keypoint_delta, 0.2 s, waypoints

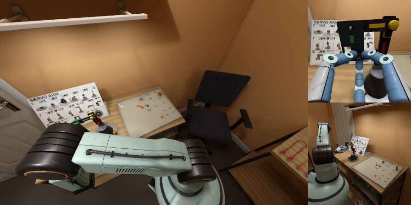R -412 568 275, -39 -7 92, 80 48 37, 9, tips 0 -14 145, 11 7 145, -10 5 144. Base. Head -48 48. Camera 1553, 0 74 67, 100 0 0

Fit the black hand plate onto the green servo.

R500500500t500499500i501500500m499500500
